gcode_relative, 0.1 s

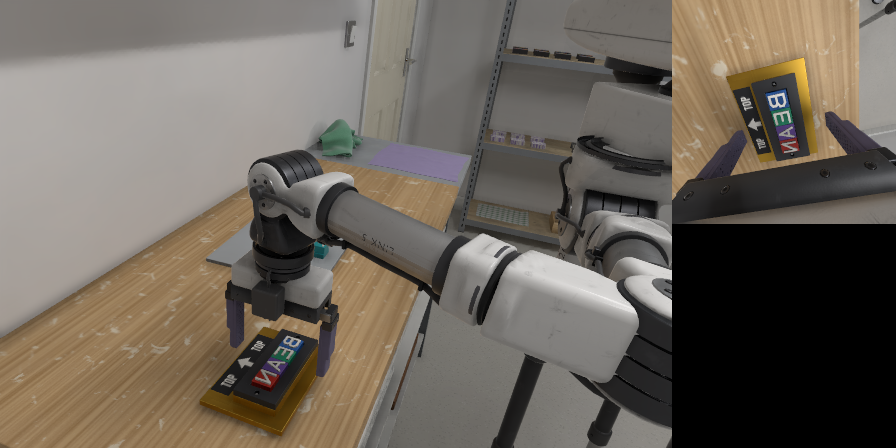R 695 4 51, 0 0 -100, -80 60 0, 110. Camera 793 485 463, -28 -86 -43, -96 27 9

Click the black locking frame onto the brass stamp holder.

G91 G1 X-0.1 Y-0.7 Z11.4
